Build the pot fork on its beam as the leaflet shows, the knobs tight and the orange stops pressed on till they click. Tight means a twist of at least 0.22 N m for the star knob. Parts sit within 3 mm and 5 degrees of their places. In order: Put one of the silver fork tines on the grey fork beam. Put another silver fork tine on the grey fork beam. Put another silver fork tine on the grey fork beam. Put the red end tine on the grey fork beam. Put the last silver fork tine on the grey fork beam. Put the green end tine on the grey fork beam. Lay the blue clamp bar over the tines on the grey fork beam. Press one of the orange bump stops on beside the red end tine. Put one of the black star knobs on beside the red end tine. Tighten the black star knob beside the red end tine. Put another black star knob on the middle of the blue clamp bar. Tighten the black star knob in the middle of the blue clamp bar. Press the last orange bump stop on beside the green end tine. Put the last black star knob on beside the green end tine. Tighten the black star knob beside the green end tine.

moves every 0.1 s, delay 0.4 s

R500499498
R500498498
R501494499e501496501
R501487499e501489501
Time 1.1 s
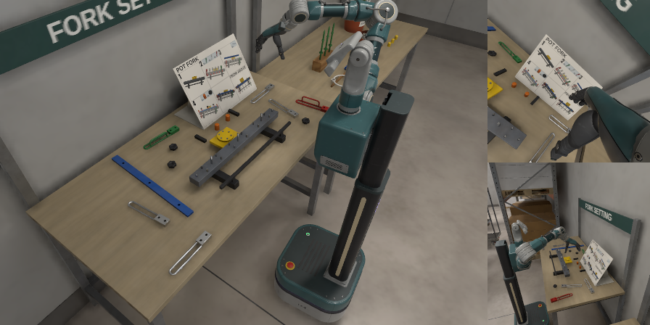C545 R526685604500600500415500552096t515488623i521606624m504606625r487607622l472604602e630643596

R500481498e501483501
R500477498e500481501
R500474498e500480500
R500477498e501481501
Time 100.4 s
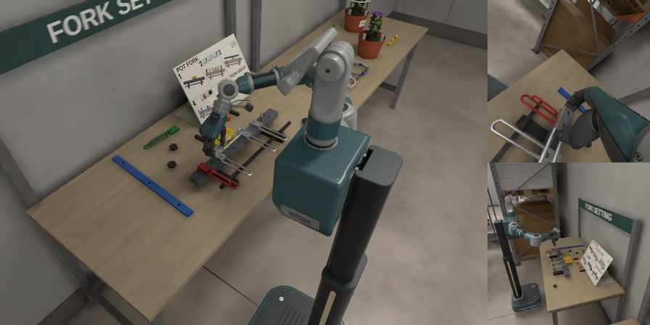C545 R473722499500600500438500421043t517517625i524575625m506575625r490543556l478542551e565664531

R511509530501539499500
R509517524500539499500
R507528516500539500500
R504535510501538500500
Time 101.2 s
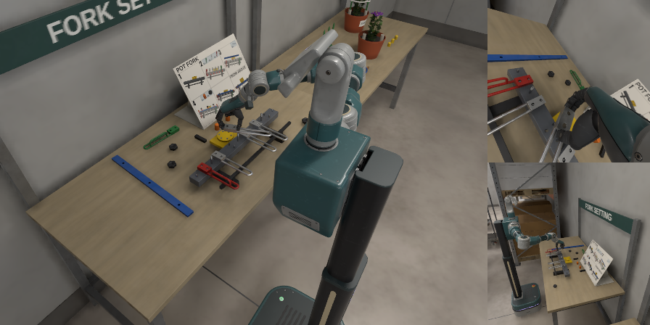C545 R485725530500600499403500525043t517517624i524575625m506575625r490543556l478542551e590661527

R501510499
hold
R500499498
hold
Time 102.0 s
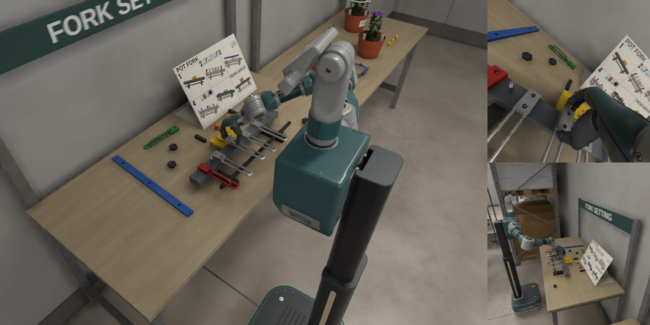C545 R485741532500600500421500561043t515517624i524575625m506575625r490543556l478542551e583665529

hold
R500499498
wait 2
R500501498
R499503498
R500506498
R501508498
R501510498
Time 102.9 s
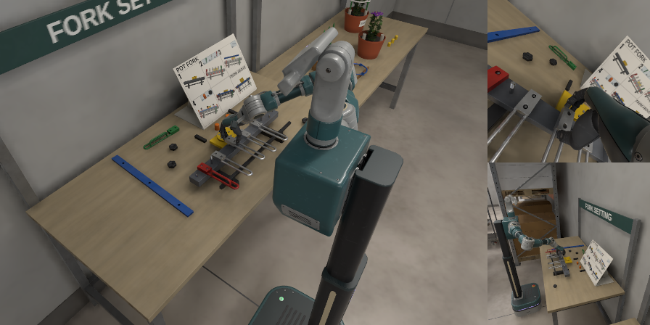C545 R485741531500600500421500561043t515517624i524575625m506575625r490543556l478542551e582665529

R500509499
R500505499
hold
hold
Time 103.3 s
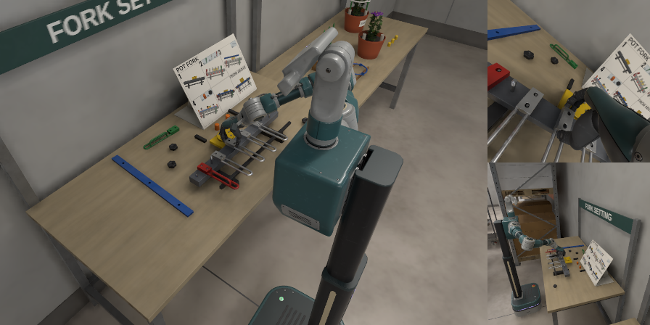C545 R485744531500600499421501561043t515517624i524575625m506575625r490543556l478542551e582666529

R500500498501499500500t502525494i499487498m500488497
Rt501500500i500499500m500499500
R501500498500500500500t500499500i500501500m500501500
Rt500499500i500502500m500501500
Rt500499500i500502500m500502500
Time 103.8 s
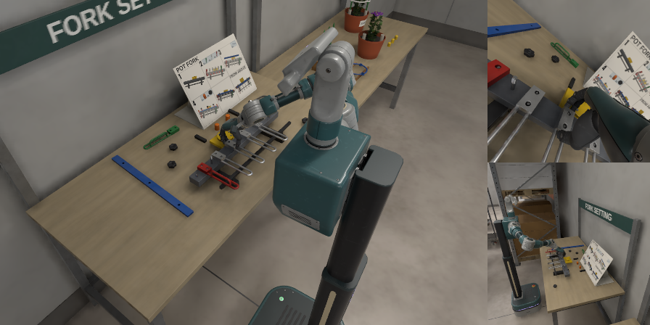C545 R485746531500600500421500561043t515517624i524575625m506575625r490543556l478542551e581667529

Rt500499500i500502500m500502500
Rt500492500i500508500m500508500r500499502l500499501
R500499499t500491500i500511500m500511500r500498506l500498505
Rt500494500i500508500m500508500r500499505l500499504
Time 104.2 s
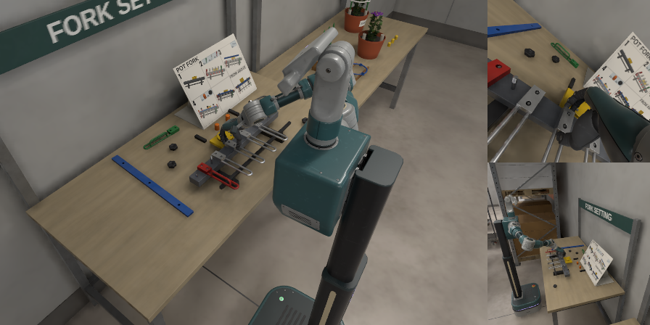C545 R485746531500600500421500561048t515514624i524577625m506577626r490543556l478542551e581667529

Ri500502500m500502500r500499503
R500495498r500500502l500500502
R500487498t500501500r500500502
R500482499i500499500r500500502
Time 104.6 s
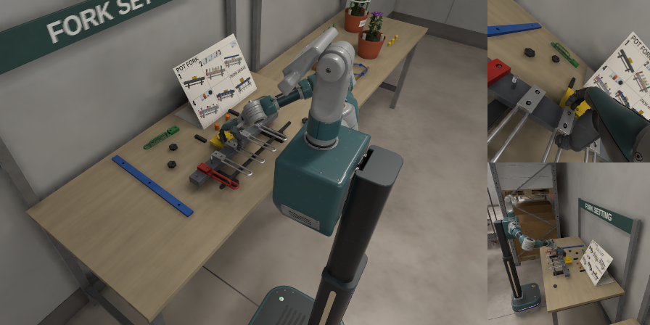C545 R485747531500600500421500561065t515507624i524587626m506587626r490541560l478540554e581667529

R500482499r500500502l501500502
R500487499r500500502
R500493499
R500498499r500499501l500500501
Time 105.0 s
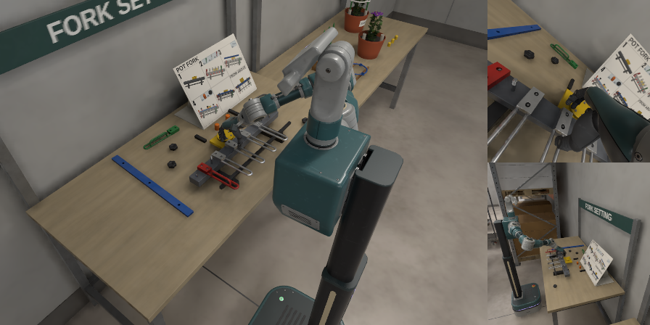C545 R485743531500600500421500561066t515506624i524587626m506587626r490541563l478540557e581667529

Rr500499501l500499501
hold
B503500500
B510499500
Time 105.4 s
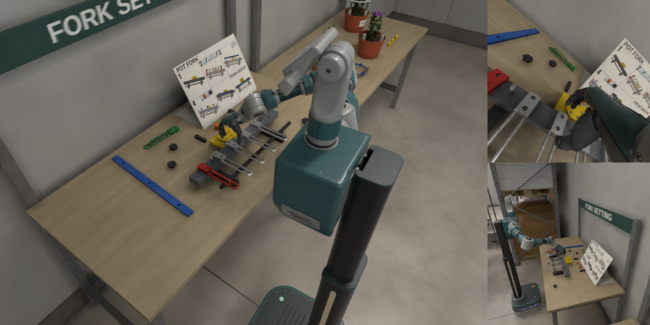C545 R485739531500600500421500561065t515507624i524587626m506587626r490541565l479540559e583665529

B519498501
B529497501
B538496501
B545495501
B550495502
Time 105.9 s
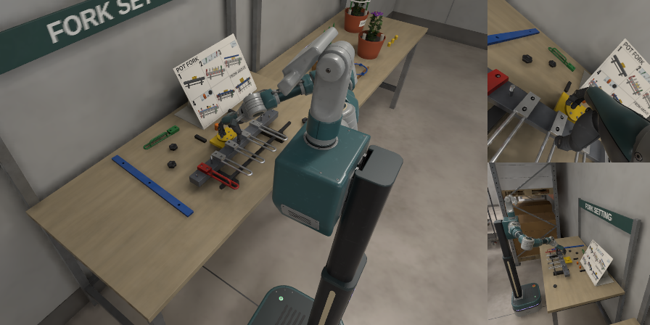C545 R484739532500600500421500561065t515507624i524587626m506587626r490540566l479539559e581665530

B552495502
B551495501
B548495501
B544496501
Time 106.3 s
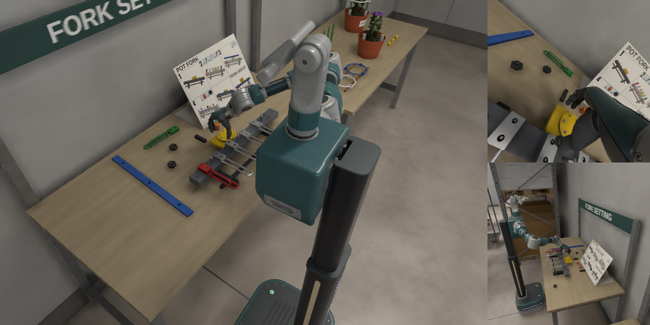C545 R472739541500600500421500561065t515507624i524587626m506587626r490540566l479539559e569665539

B538496501
B531497501
B521498501
B511499500
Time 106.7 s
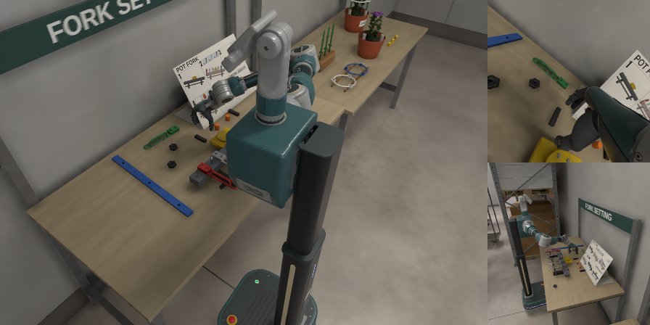C545 R453739555500600500420500560065t515507624i524587626m506587626r490540566l479539559e552665553

hold
hold
hold
hold
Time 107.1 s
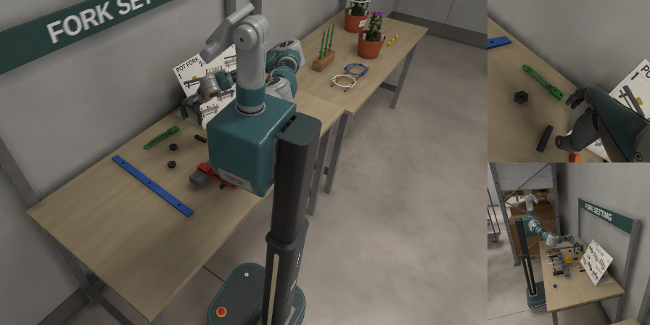C545 R442739563500600500420500560065t515507624i524587626m506587626r490540566l479539559e541665561

hold
hold
hold
hold
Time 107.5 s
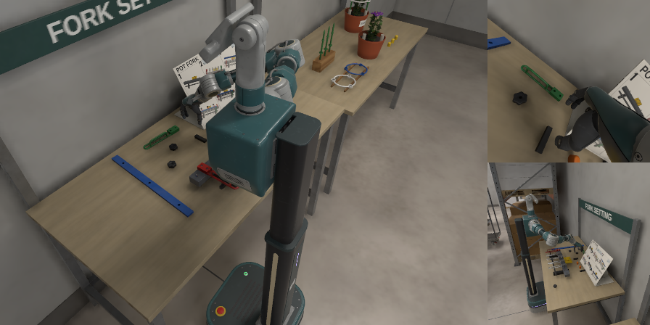C545 R443739563500600500420500560065t515507624i524587626m506587626r490540566l479539559e541665562

R495501500500509500500
R488503501500518500500
R481506502500528500500
R478507502501534500500
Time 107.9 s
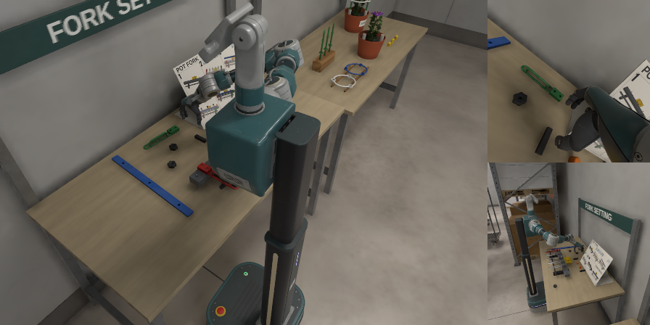C545 R442739563500600500420500560065t515507624i524587626m506587626r490540566l479539559e540665562

R477508502501538500500
R477508503501539500500e445517496
R478508504501539500500e446515493
R479507506501539500500e449515489
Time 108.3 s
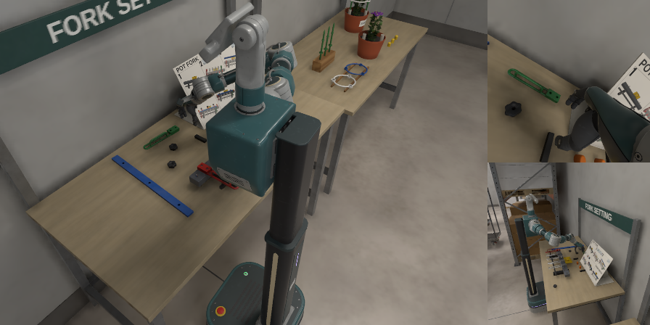C545 R438741564500600499437501577065t515507624i524587626m506587626r490540566l479539559e532669563

R481509507500539500500e452515486
R483509508500538499500
R484508510501538499500
R486508511501536500500
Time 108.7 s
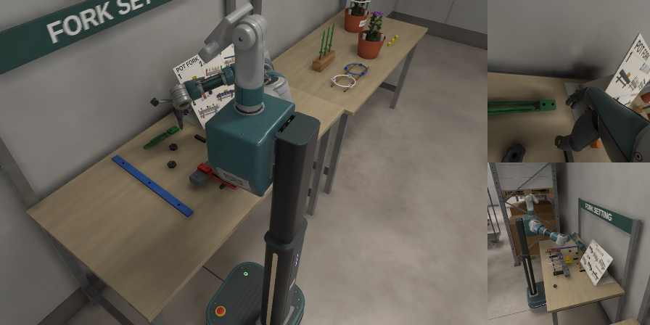C545 R428744566500600500487500599065t515507624i524587626m506587626r490540566l479539559e510676562

R490507510501529500500
R495505508500521500500
R498502504500511500500
hold
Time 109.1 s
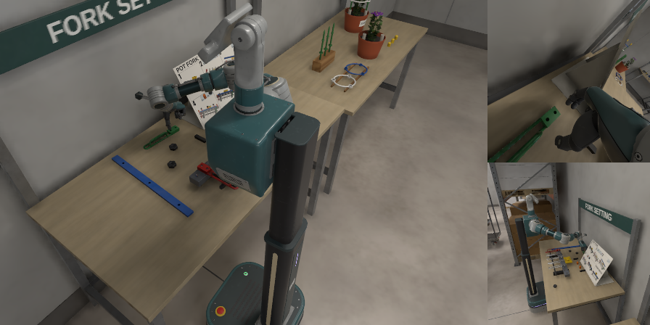C545 R420748570500600500543500590065t515507624i524587626m506587626r490540566l479539559e490682555

hold
hold
hold
R495503491501499500500
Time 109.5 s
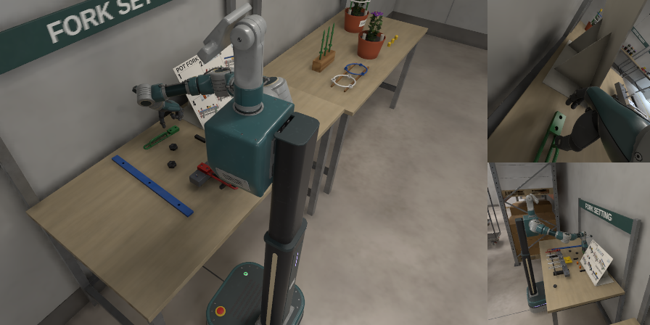C545 R417751574500600500570500572065t515507624i524587626m506587626r490540566l479539559e480685549

R490507485501498500500
R492515487
R497521494500499500500e493507492
R501521498e496506494
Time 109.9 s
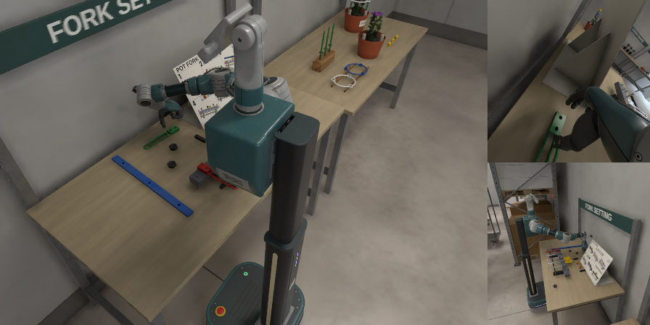C545 R417751574500600500570500572065t515507624i524587626m506587626r490540566l479539559e480685549

R501515499
R500512498t500503500i500498500m500497500
Rt500505500i500495500m500495501
hold
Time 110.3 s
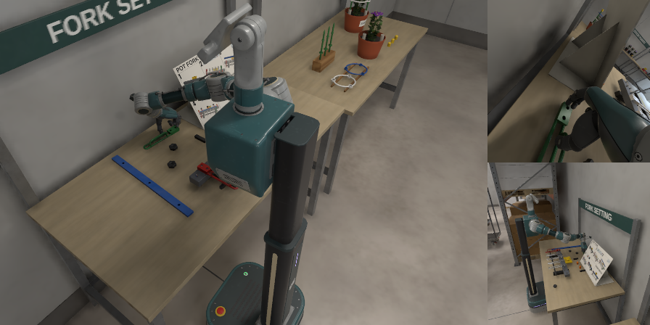C545 R414758570501600500568499573065t515507624i524587626m506587625r490540566l479539559e476688545

Rt500504500i500495500
Rt500504500i500495500m501495501
Rt500504500i500495500
Rt500504500i500494500
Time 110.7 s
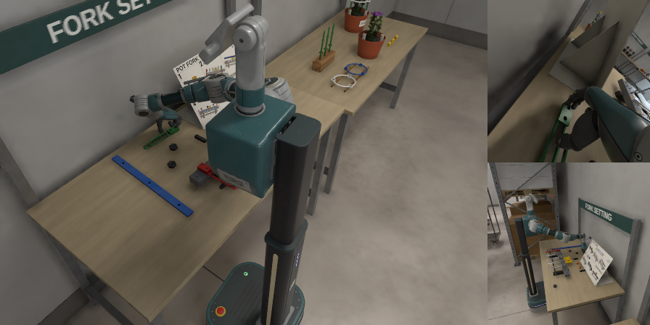C545 R414759570502600503569497573060t515510624i523585625m506585624r490540566l479539559e475688544

Rt500504500m501496501
Rt500504500
Rm501496501
Rt500503500m501499501
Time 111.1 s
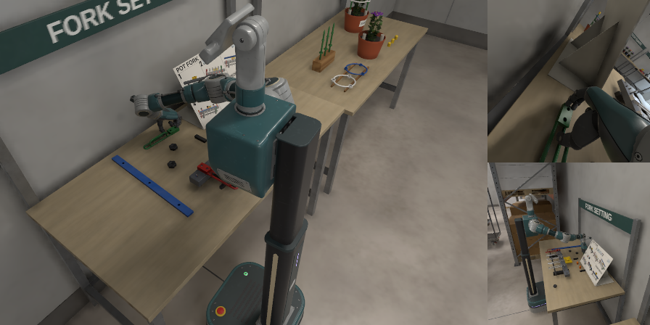C545 R414759571502600503569496573054t515514624i524583625m506583624r490540566l479539559e475688544

Rt500503500i500499501m501500501
Rt500503500
R499510496t500503500m501500501
Rt499503500i500499500m500500501
R500510497497499502500t499503500i501500500m500500501
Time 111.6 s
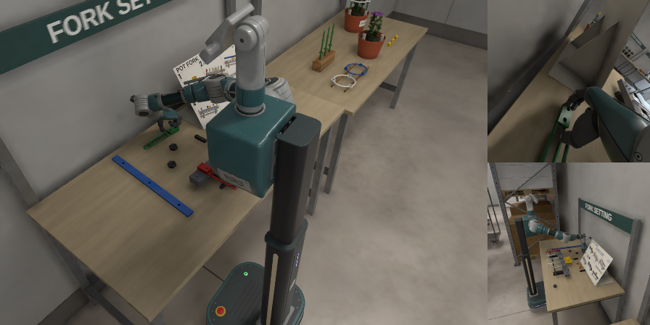C545 R414759571502600503569496573049t515519624i524583625m506583624r490540566l479539559e475689544

Rt500503500
Rt500503500
Rt500503500i500499500m500500501
Rt500503500
Rt500503500
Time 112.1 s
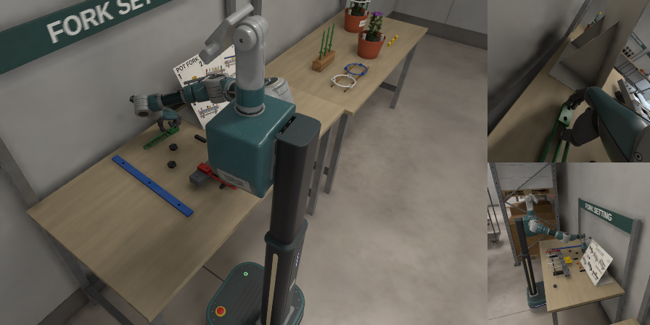C545 R414759570502600503568497573046t515525624i523586625m506585624r490540566l479539559e475689544

Rt500503500
Rt500503500
Rt500503500
Rt500503500
R501506497
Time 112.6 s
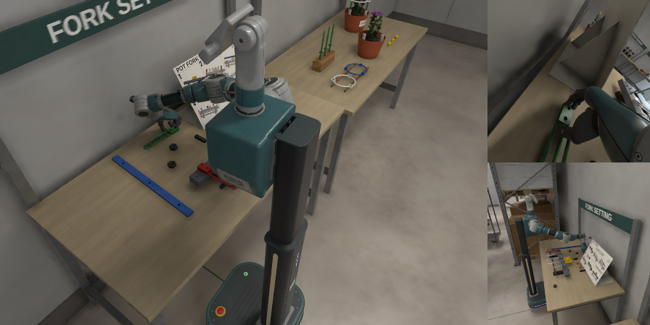C545 R414759570502600503568497573042t515528624i523586625m506585624r490540566l479539559e475689544

R501498497t500502500
R501483497t500503500
R501463498m500500501
R501447498t500503500
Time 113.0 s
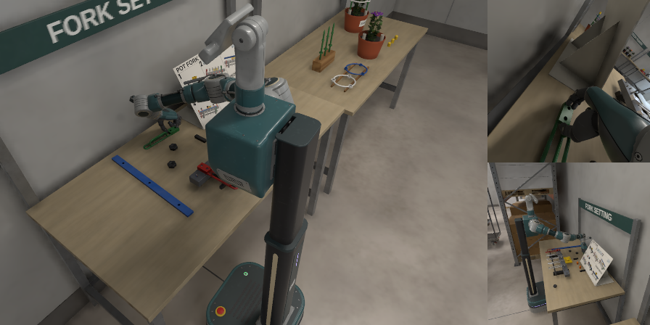C545 R414759570502600503568497573039t515532624i523586625m506585624r490540566l479539559e475689544

R502441498t500503500e505473513
R501446499e503467512
R500459499t499503500e499470508
R500475499t499503500e499481504
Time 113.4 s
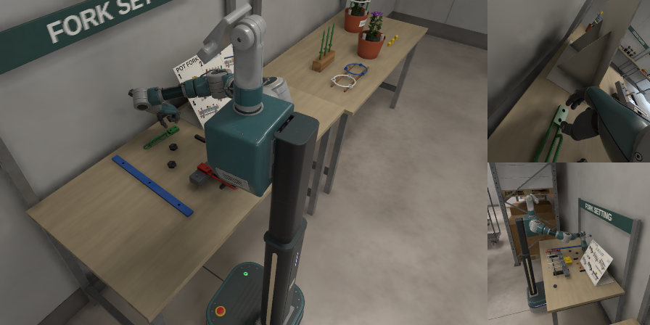C545 R414749570500600501568499573035t515535624i523585625m506585625r490540566l479539559e477686547

R500489498t500503500e499492501
Rt500503500e499497500
Rt500504500
Rt501505498i500495500m500496499
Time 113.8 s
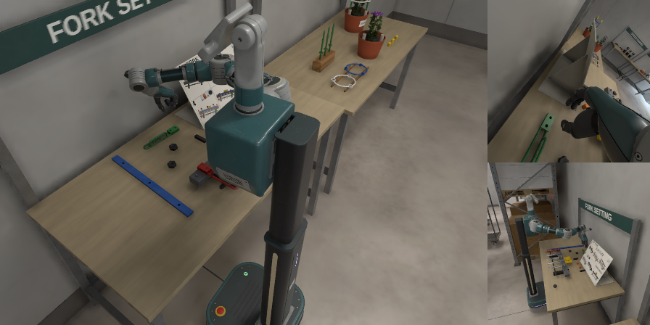C545 R414729570500600501568500573032t515538625i523585625m506585626r490540566l479539559e479674552

Rt503521490i499486499m500487497r500500498l500501498
Rt500501500i500498500m500498500r500500501l501500500
Ri501497501m500497501r500500501
Ri501497501m500497502r500500501l500500501
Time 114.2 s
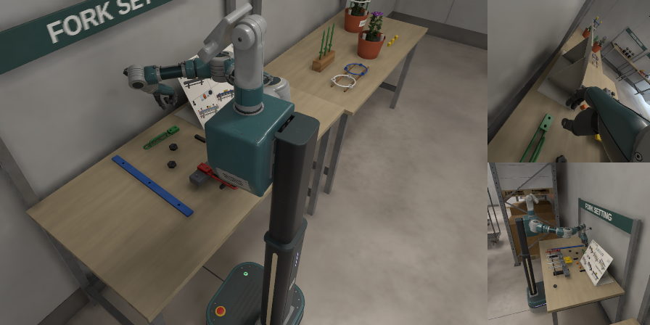C545 R414727570500600500568500573028t515542625i523585625m506585626r490540566l479539559e479671552

Ri500495500m500495500
Ri500494500m500495500
Ri500494500m500494500
Rt500499500
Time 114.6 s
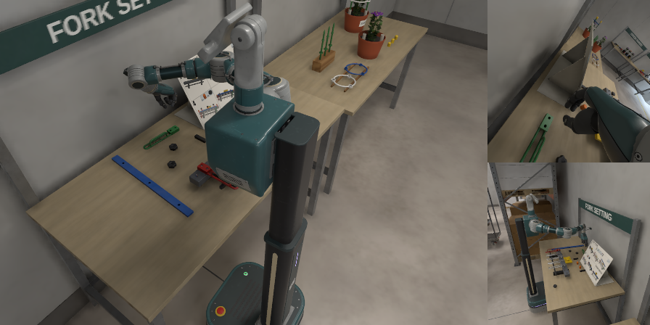C545 R414728570500600500568500573017t515546623i524578626m506579625r490540566l479539559e479671552

Ri500494500m500495500
Ri500494500m500494500
Rt500498501i500494500m500494500
Rt500498501i500494500m500494500
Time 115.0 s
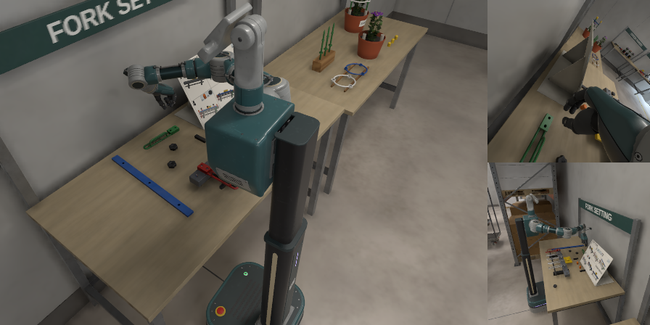C545 R414728570500600500568500573012t515544624i524570626m506571626r490540566l478539559e479671552

Rt500499500i500494500m500494500
R501500499t500492500i500497500
R501507500t500491500i500500499m500499500e499501499
R502515501t500495500i500499500m500498500e499500499
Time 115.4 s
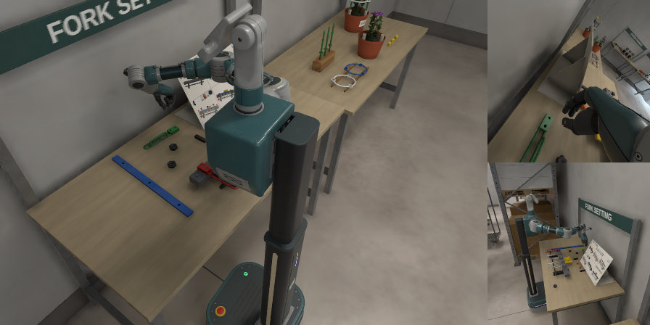C545 R414728570500600500568500573006t515542625i524562626m506564626r490540566l478539559e479671552

R503520501t500494500i500504500m500503500e499502499
R504522502t500498499i500501500m500501499
R504523502t500493500i500507500m500507500
R503522503t500499500i500501500m500501500
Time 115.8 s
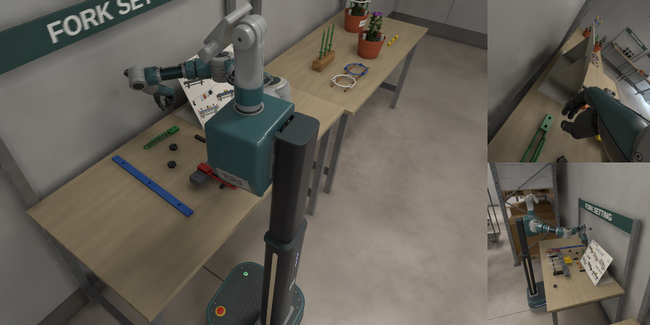C545 R414730570500600500568499573009t515535625i524559625m506560626r490540566l478539559e479671552

R503521502t500494500i500506500m500505500
R504522502t500499500i500501500m500501500
R504521502t500493500i500507500m500507500
R504519502t500489500i500511500m500511500
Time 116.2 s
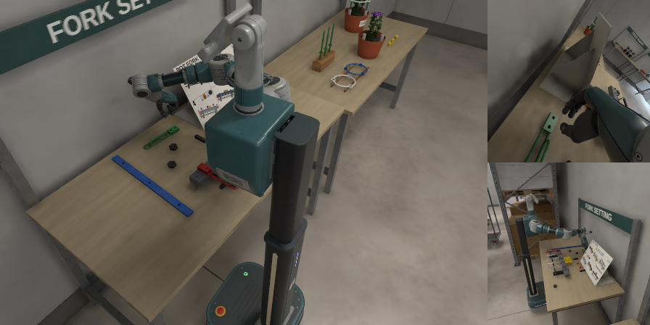C545 R415739572500600500568500573018t515530624i524563626m506564625r490540566l478539559e479674552

R502511500t500484500i500516500m500515500
R501504499t500484500i500516500m500516500
hold
hold
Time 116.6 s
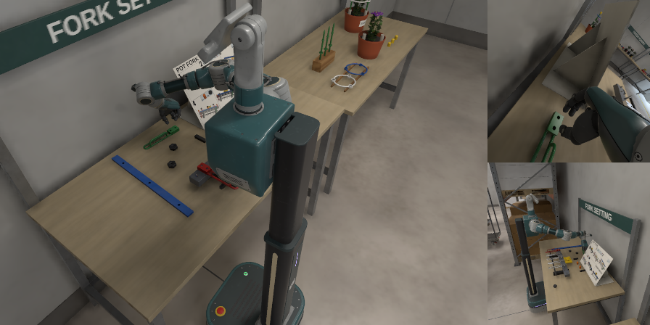C545 R417749574500600500568500573027t515526625i524568626m506568625r490540566l478539559e479678551

hold
hold
hold
R502498499
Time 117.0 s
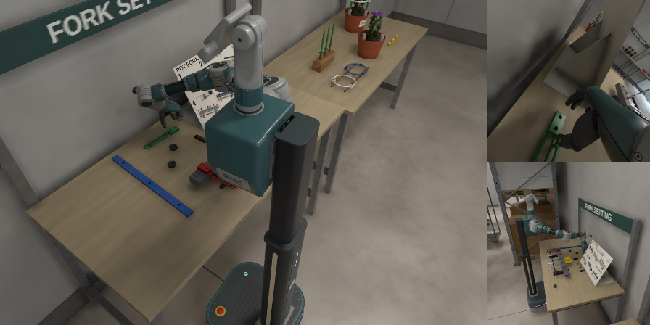C545 R417751574500600500568500573062t514509625i524586626m506586625r490540566l478539559e479680550

hold
R501499498
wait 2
R500508498
R500516497499500501500
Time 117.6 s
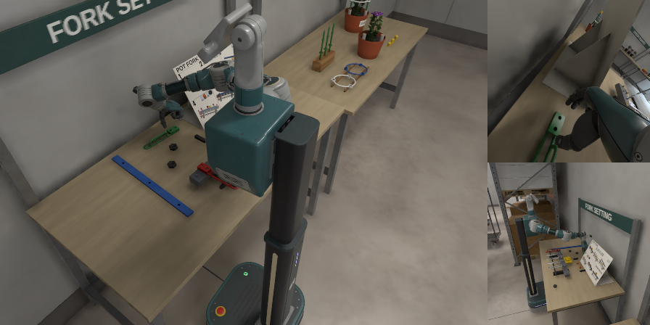C545 R417751574500600500568500573064t515508625i524586626m506586625r490540566l478539559e480680551

R500519497e495507495
R500518498
R500514499
R501511498
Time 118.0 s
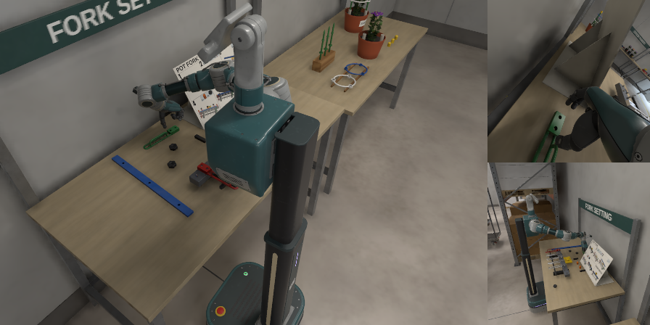C545 R417752574500600500568500573064t515508625i524586626m506586625r490540566l478539559e479680550

R501506499
hold
Rt500499500
Rt500503500i500498500m500497500
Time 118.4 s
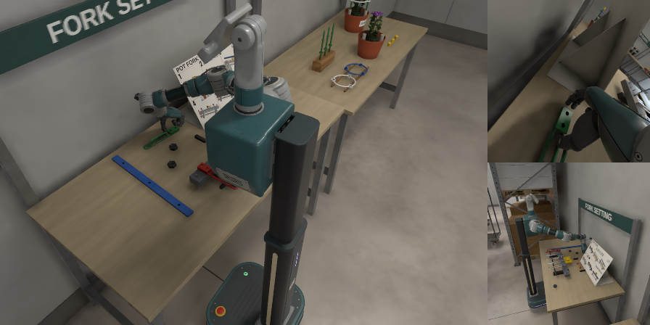C545 R417760573500600499568501573064t515508625i524586626m506586625r490540566l478539559e478684548

Rt500505500i500496500m500495500
Rt500504500i500496500m500495500
Rt500504500i500496500m500495500
Rt500504500i500495500m500495500
Ri500495500m500495500
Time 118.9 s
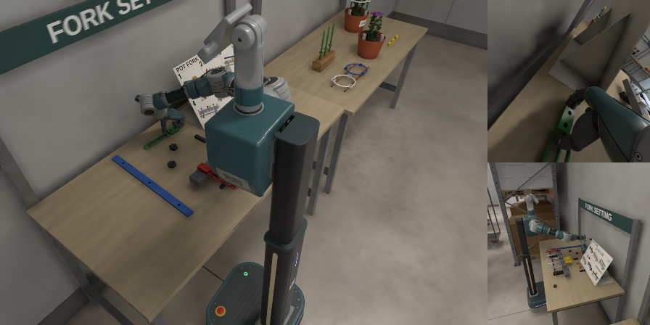C545 R417762573499600499568501573063t515508625i524586626m506586625r490540566l478539559e478684548

Rt500504500i500495500m500495500
Rt500504500i500494500m500501500
Rt500500499i500499500m500499500
Rt501517497i499492498m500491497r500500499l501500499
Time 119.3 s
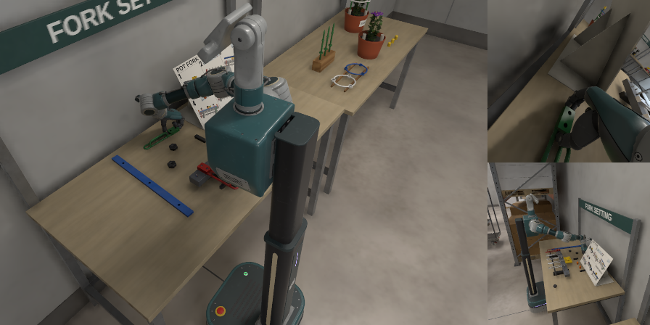C545 R417762573499600499568501573052t515513625i524580626m506580625r490540566l478539559e478684548

Rt503534491i498483496m500482495r500500497l501500497
Rt504546484i498477494m499478492
Rr500500497
Rt505546483i498476494m499477492r500500497l500500498
Rl500500498
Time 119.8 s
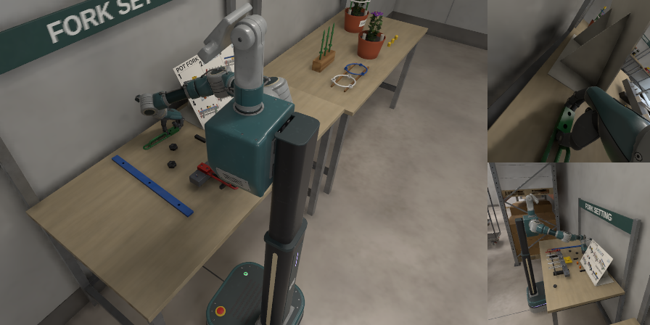C545 R417762573499600499568501573046t515515624i524576626m506576625r490540566l479539559e478684548

R500497498r500500497l501501498
R500492498r500500497l501501498
R501485499
R501475499t505546482r500501497l500500498
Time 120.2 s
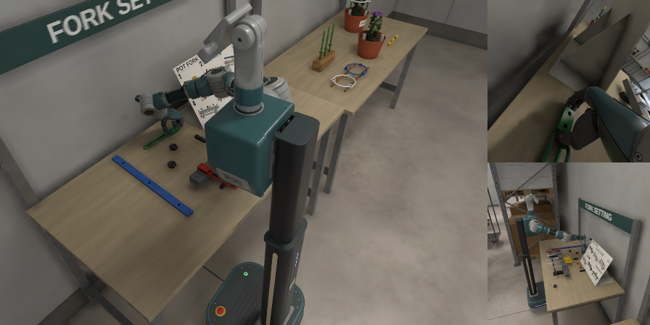C545 R417762573499600499568501573043t515517624i524575625m506575625r490540562l479539556e478684548

R501468499
R500470498
R501478498r499501499l500501499
R500487498e499492502
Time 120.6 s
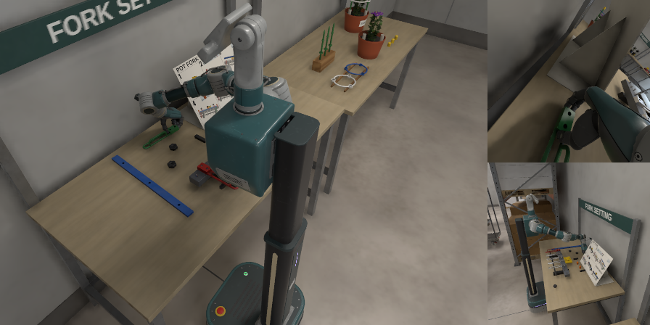C545 R417759573499600499568501573043t515517624i524575625m506575625r491540559l479540553e479683549

hold
Rr500502499l500501499
hold
B499500500
